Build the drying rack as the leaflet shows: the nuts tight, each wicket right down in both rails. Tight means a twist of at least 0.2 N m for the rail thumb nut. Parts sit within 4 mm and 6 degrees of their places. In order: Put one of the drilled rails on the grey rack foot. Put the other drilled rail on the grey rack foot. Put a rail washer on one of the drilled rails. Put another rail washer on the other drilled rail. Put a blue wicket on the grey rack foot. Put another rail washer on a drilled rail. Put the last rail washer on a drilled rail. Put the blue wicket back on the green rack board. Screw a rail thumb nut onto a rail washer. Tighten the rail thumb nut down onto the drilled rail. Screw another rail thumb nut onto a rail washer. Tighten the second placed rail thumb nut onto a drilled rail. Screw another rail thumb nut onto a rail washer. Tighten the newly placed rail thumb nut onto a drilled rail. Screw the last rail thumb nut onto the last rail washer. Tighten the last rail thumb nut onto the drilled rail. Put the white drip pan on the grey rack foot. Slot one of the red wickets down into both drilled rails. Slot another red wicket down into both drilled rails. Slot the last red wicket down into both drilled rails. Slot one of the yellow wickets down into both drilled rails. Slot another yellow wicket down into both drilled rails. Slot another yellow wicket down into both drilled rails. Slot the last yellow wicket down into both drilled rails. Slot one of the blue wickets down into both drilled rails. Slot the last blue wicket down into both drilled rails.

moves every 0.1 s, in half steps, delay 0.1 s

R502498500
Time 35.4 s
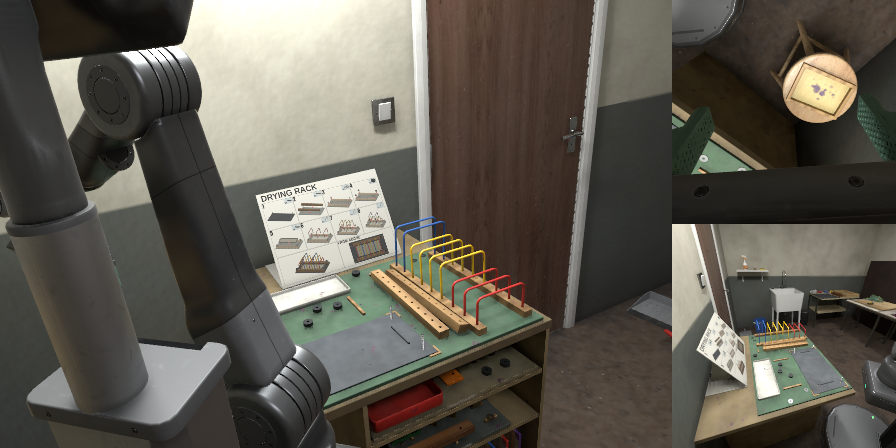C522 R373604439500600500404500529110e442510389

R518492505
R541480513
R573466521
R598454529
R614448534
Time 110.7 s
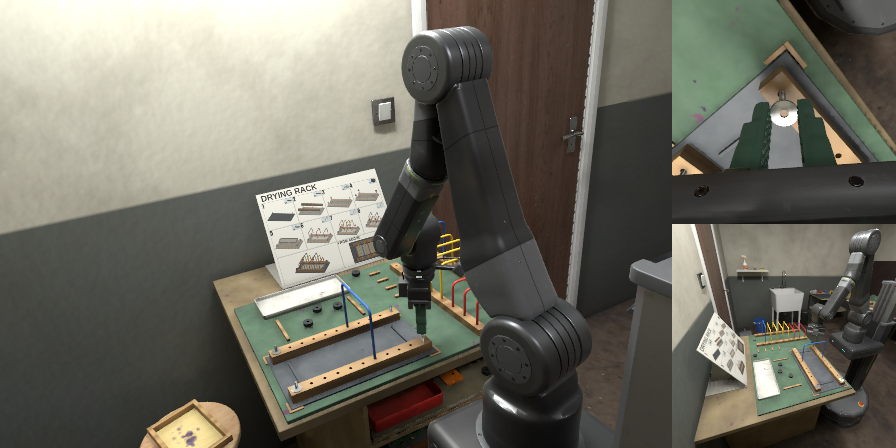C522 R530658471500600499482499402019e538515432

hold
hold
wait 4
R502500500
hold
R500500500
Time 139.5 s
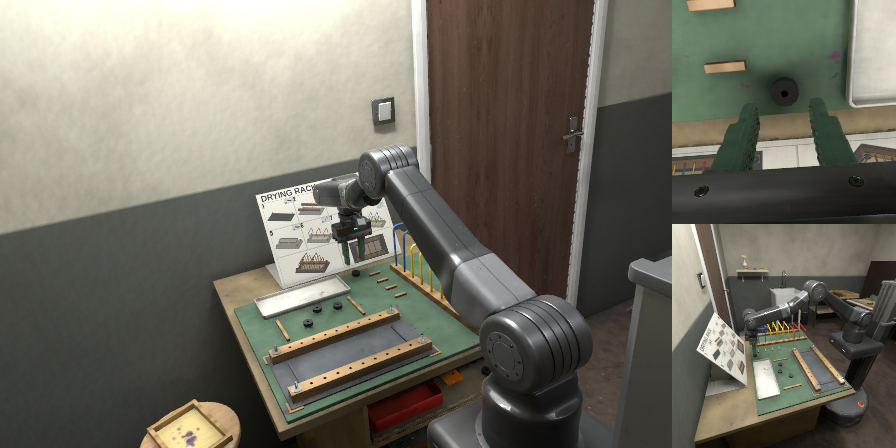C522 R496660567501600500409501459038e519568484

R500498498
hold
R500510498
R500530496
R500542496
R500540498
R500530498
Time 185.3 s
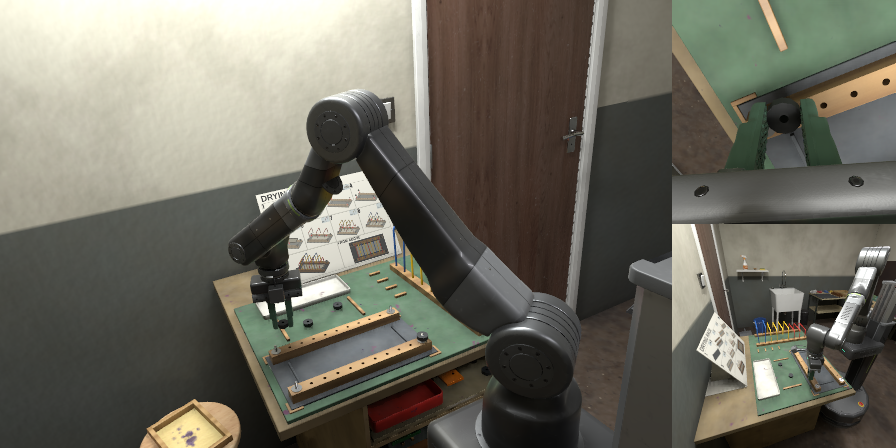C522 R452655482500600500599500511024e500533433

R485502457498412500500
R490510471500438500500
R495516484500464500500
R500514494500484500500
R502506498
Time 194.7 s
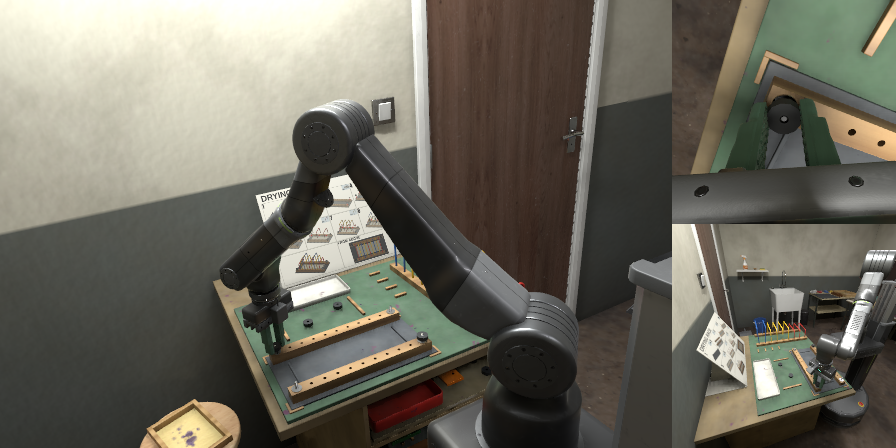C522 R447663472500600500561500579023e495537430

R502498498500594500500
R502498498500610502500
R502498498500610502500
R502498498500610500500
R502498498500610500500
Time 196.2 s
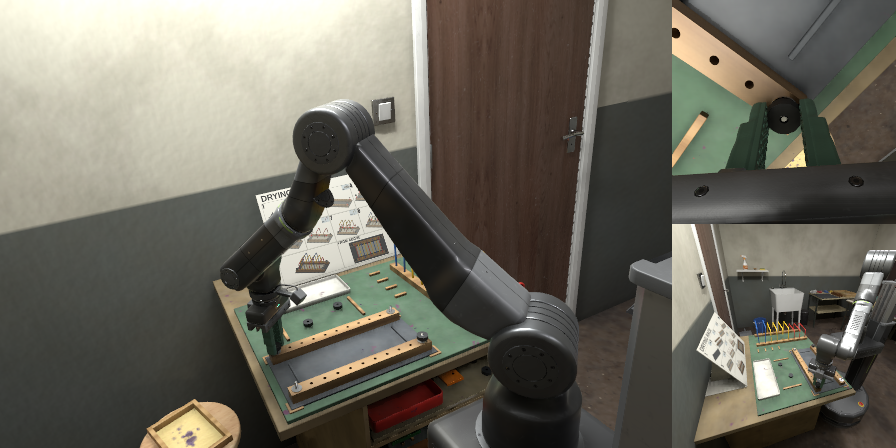C522 R447663471501600500452500412023e495537430

R500498500500610502500
R500498500502610502500
R500498500502608500500
R502498500500608500500
R502498500500610500500
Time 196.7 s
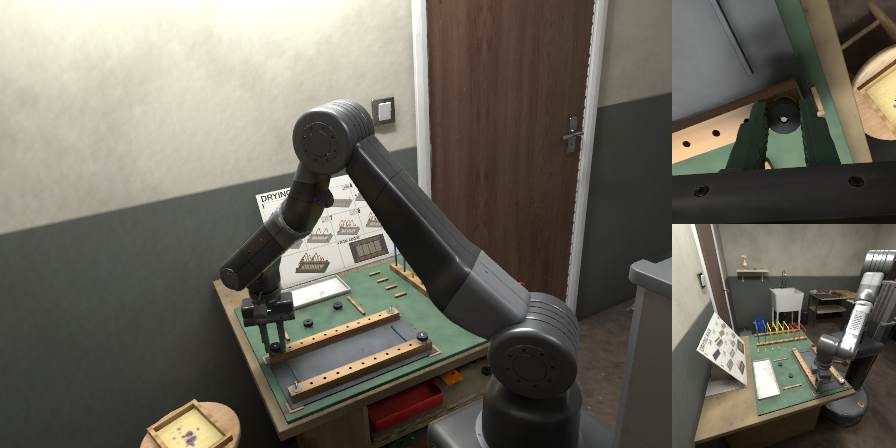C522 R447663472501600500400501497023e495537430

R502498500502610500500
R502498500502610500500
R502498500500610500500
R502500500500610500500
R502500500500610500514
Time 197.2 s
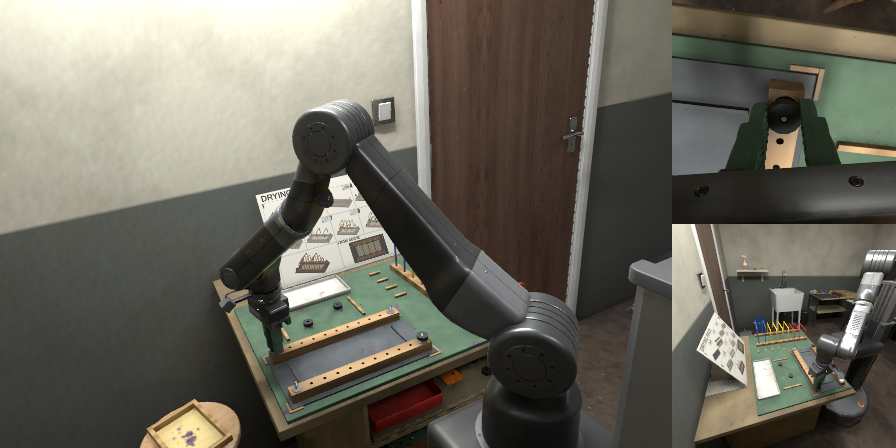C522 R447663472500600499449501586023e495537430

R502500500500610500510
R502500500500602500500
R502500500500562500500
R502500500500520500500
hold
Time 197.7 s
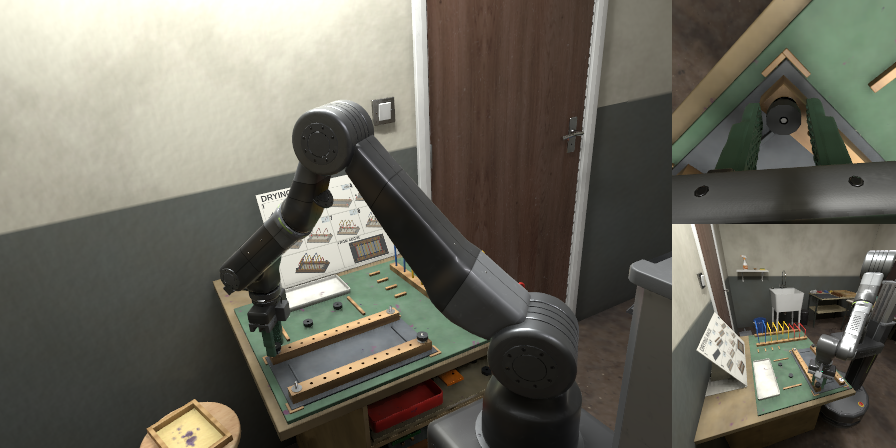C522 R447664472500600499526501597033e494537430

hold
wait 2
R502498498500454500500
R502498498500408500500
R502498498500392500500
R502498498500390500500
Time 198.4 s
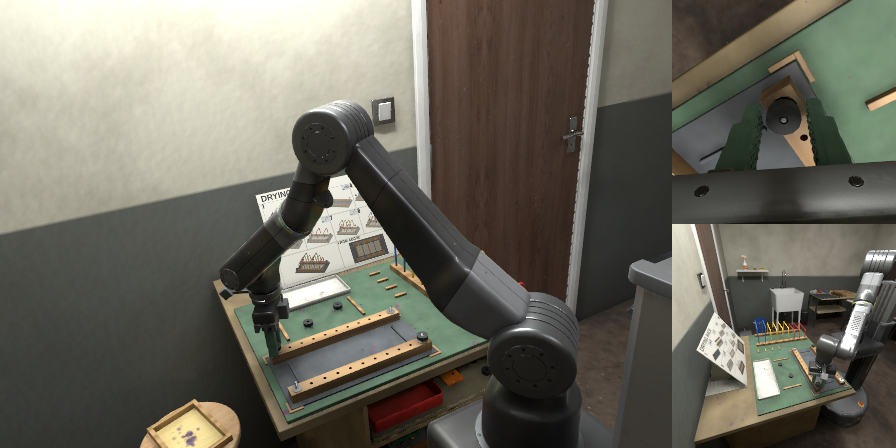C522 R447664472500600499502500600033e494537430

R504498498500390500500
R504498500500390500500
R502498500500390500500
R502498498500392500500
R502498498500392500500
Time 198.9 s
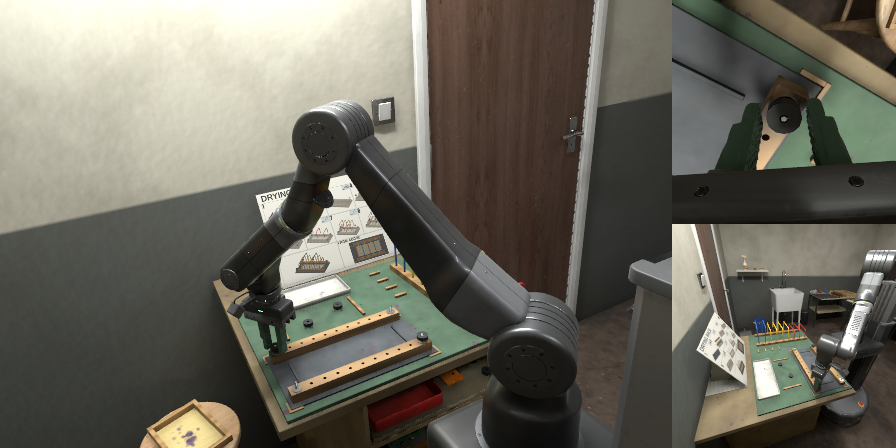C522 R447664472501600500414501551033e494537430

R502498500500390500500
R502498500500390500500
R502498500500390500500
R502498500500390500500
R502498498500390500500
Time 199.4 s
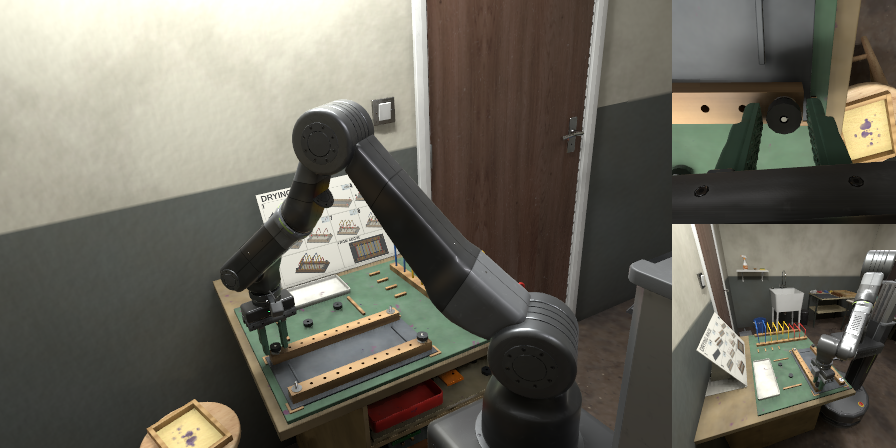C522 R447664472500600501419501442033e495537430

R502498498500392500500
R502498498500392500500
R502498500500390500500
R502498500500390500500
R502498498500390500500
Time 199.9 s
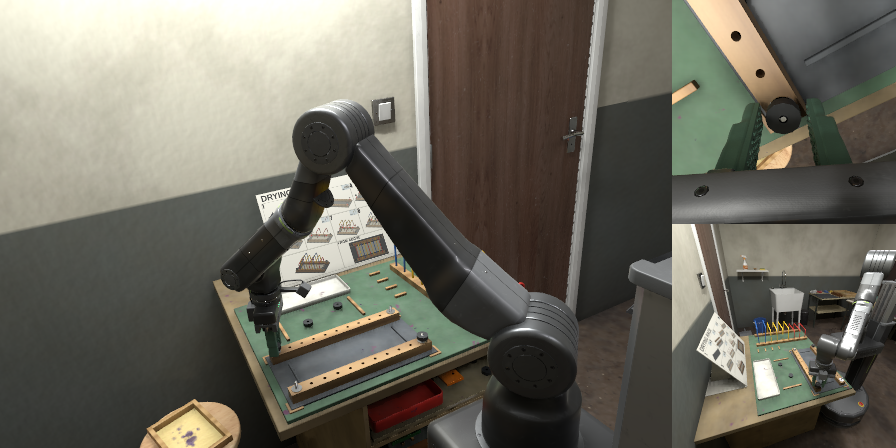C522 R447664471500600501510501401033e495537430

R502498498500390500500
R502498500500392500500
R502498500500392500500
R502498498500390500500
R502498498500390500500
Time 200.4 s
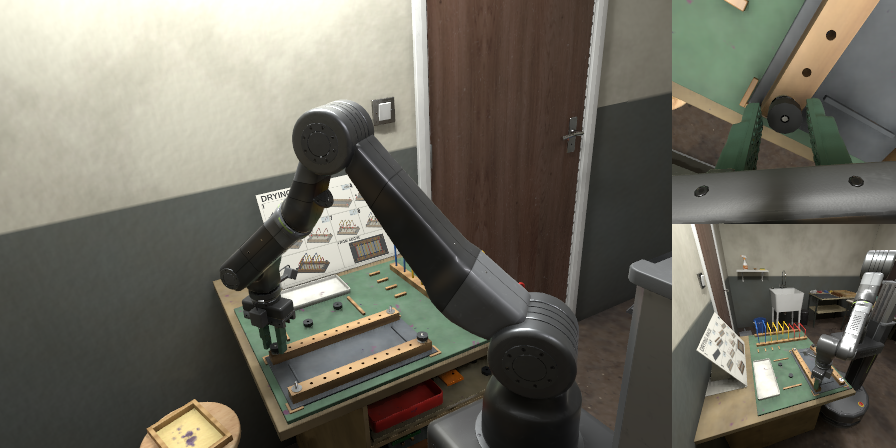C522 R447663471500600500591500459033e495537430

R502498500500390500500
R504498500500390500467
R504498500500390502500
R502498498500398502500
R502498498500438500500
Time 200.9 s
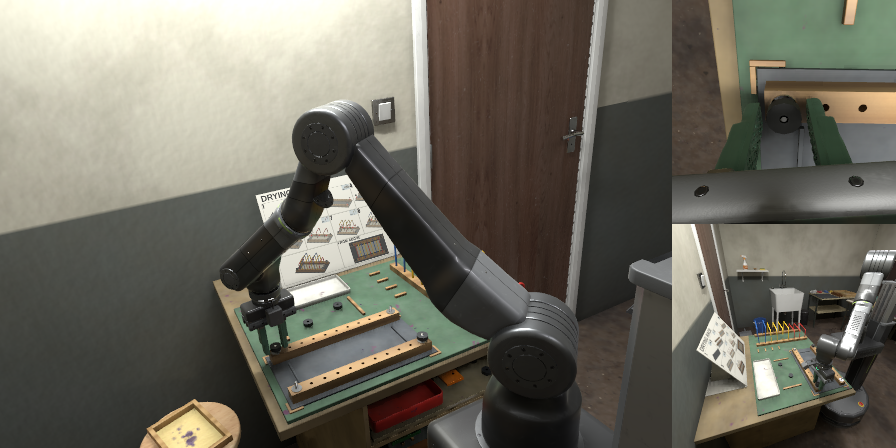C522 R447663472500600500580500560033e495537430

hold
hold
R502498500500500500500
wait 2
R502498498502546500500
R502498498502594500500
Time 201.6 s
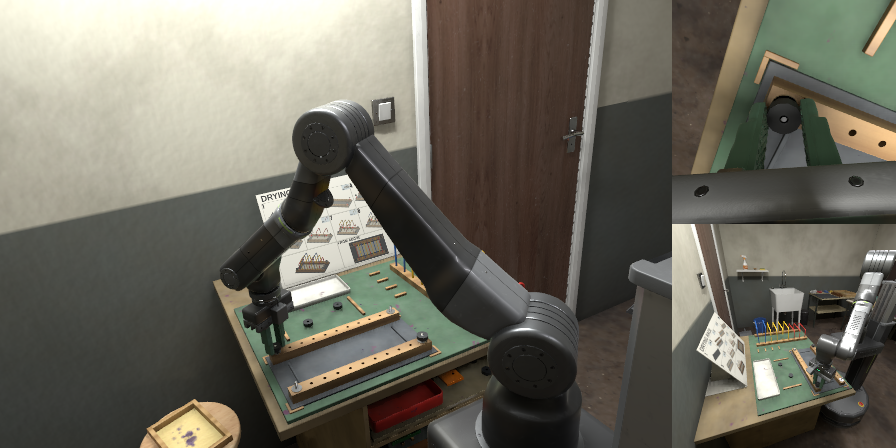C522 R447663472500600499561500579024e495537430

R502498498500608500500
R502498498500608500500
R502498500500610500500
R502498500500610500500
R502498500500610500500
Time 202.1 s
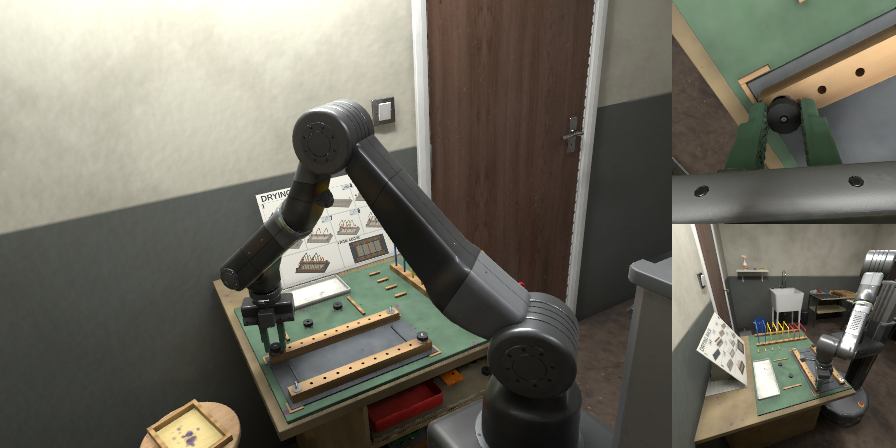C522 R447663472500600500600500493024e495537430

R500498500500610500500
R500498500500610500500
R500498500500610500500
R500498500500610500500
R500498500500608500500
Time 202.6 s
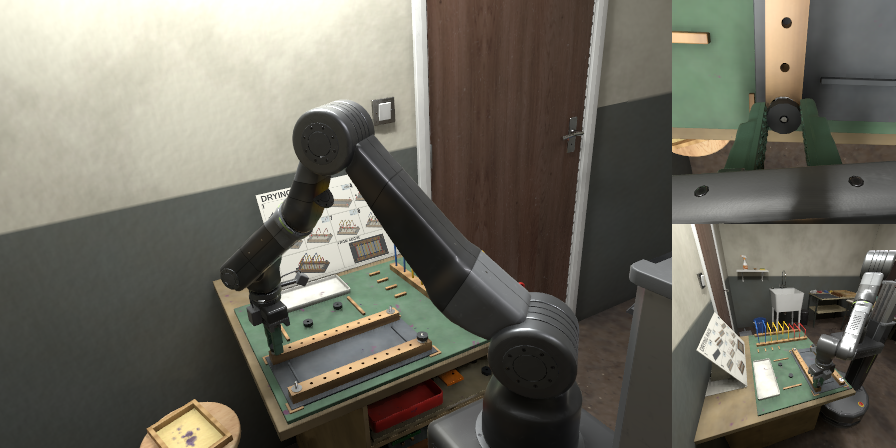C522 R447664471500600500543500410024e495537430

R500498500500608500500
R500500500500610500500
R500500500502610500500
R500500500502610502500
R500498500500610502500
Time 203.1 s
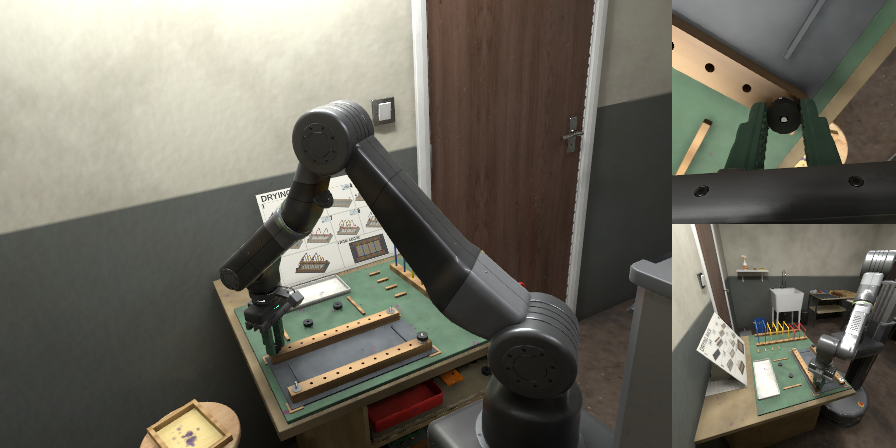C522 R447664471501600500443501418024e494537430

R502498500500610502500
R502498500500610500500
R502498498500610500500
R502498498502608500500
R502498498502608500500
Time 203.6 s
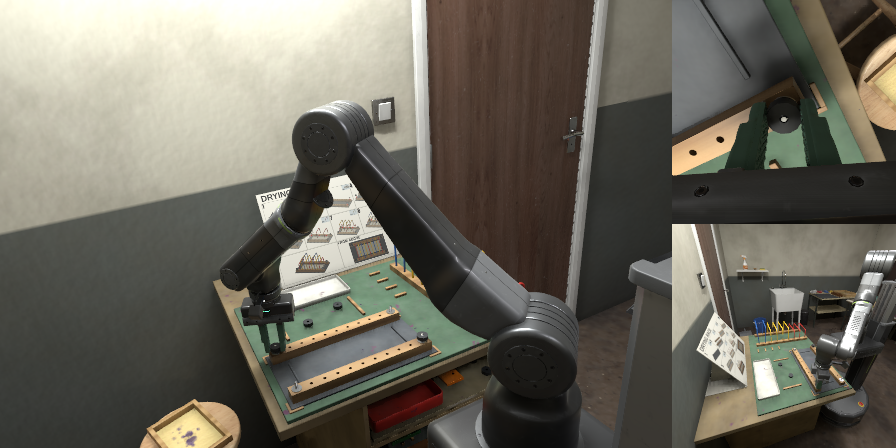C522 R447664472501600500400501509024e494537430

R502498498500610502500
R502498498500610502500
R502498500500610500500
R502498500500610500515
R502498500500610500509
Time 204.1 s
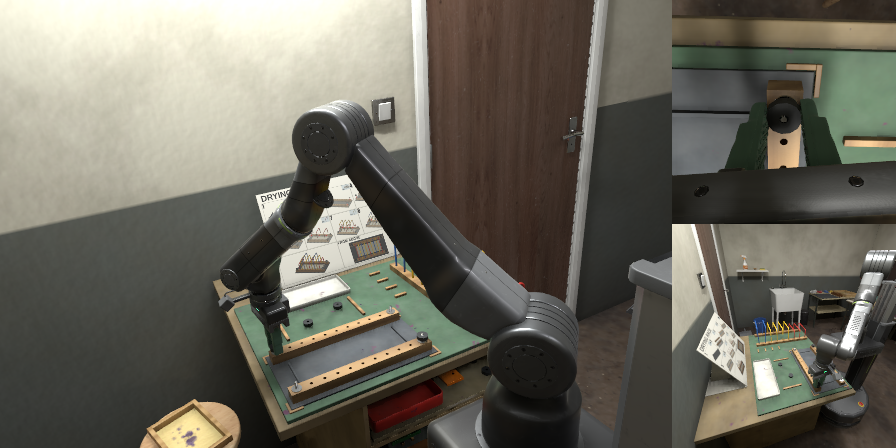C522 R447664472501600500458501591024e494537430

R500498498500602500500
R502500498500562500500
R502500498502520500500
R504498500
R502498500500500502500
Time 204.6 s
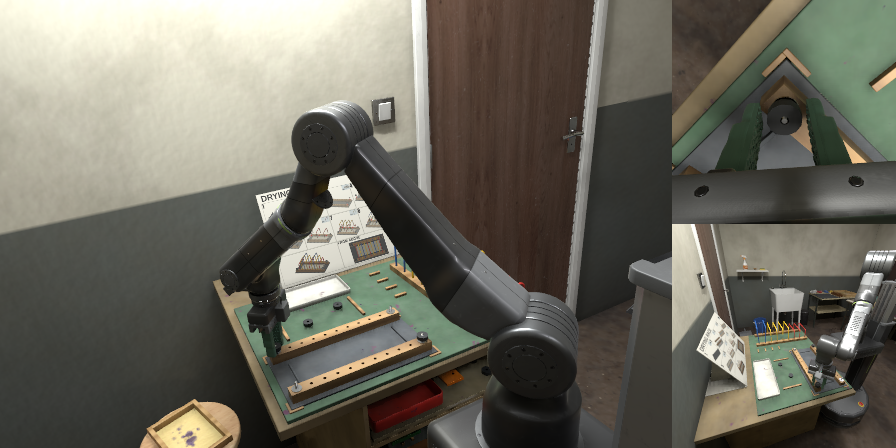C522 R447664472500600500526500597033e494537430

R502498500
R502498498500500500500
hold
hold
hold
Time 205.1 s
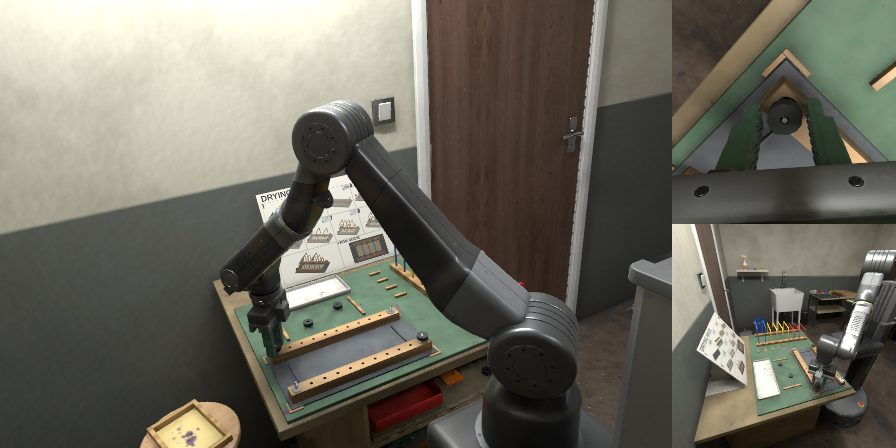C522 R447664472500600500527500596033e494537430

R502498500500454500500
R502498500500406500500
R504498498500392500500
R504498498500390500500
R502498500500390500500
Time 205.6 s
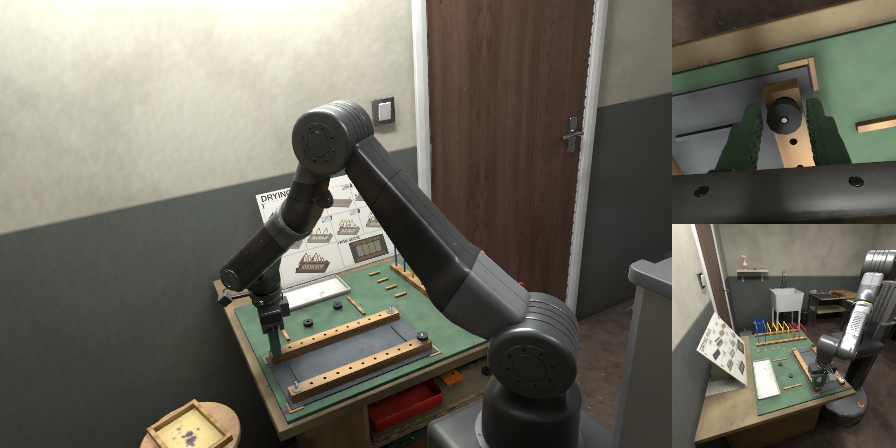C522 R447664472500600500461500592033e494537430

R502498500500390500500
R502498498500390500500
R502498498500390500500
R502498500500392500500
R502500500500392500500
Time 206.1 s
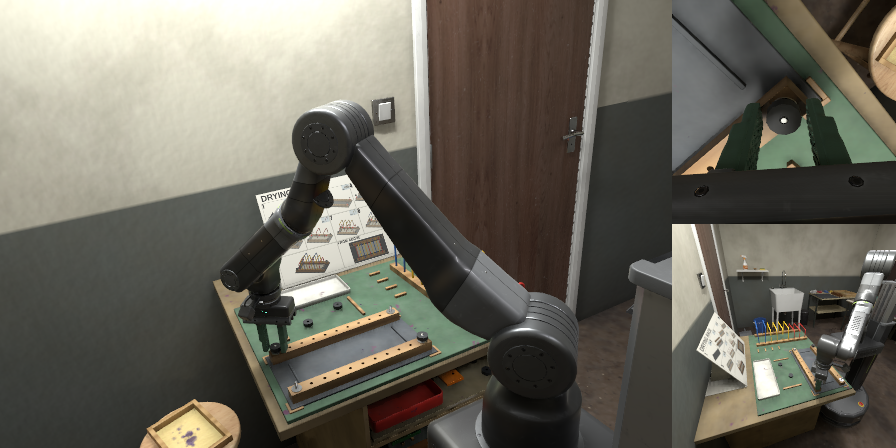C522 R447664472500600500402500522033e494537430

R502500498500390500500
R502498498500390500500
R502496500500390500500
R502498500500390500500
R502498498500392500500
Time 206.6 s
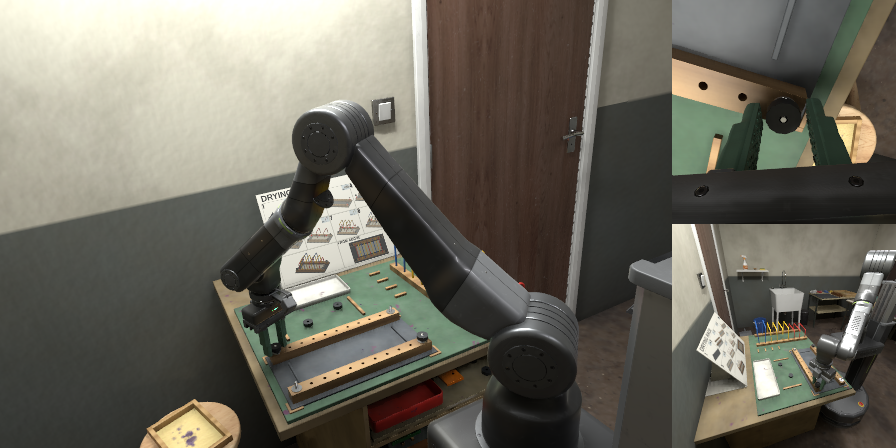C522 R447664471500600500433500426033e494537430

R502498498500392500500
R502498500500390500500
R502500500500390500500
R502498498500390500500
R502498498500390500500
